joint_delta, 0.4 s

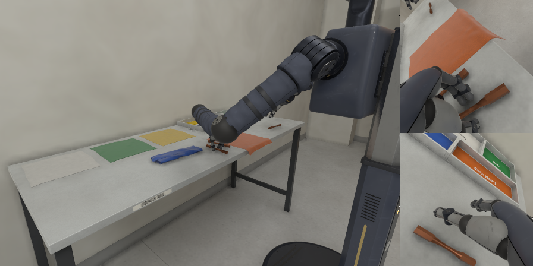R joints 92 63 -123 85 69 -25 37, 594 -415 870, 0 0 -100, 100 6 0, 54, tips 75 59 104, 25 124 115, 5 131 120, -15 93 120, -35 94 103. L joints 33 37 -38 83 81 -75 -65, 514 199 816, 0 0 -100, -9 100 0, 28, tips 15 -25 125, 24 -69 125, 6 -68 126, -10 -40 66, -21 -39 59. Torso joints 731. Base. Camera -277 908 1211, 76 -58 -29, -61 -80 0

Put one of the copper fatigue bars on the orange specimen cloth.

R500500500500500500500542t441428519i499483509m501475505r505447448l513444461 L500500500500500500500501t500501500i500500500m500499500r500500500l500500500
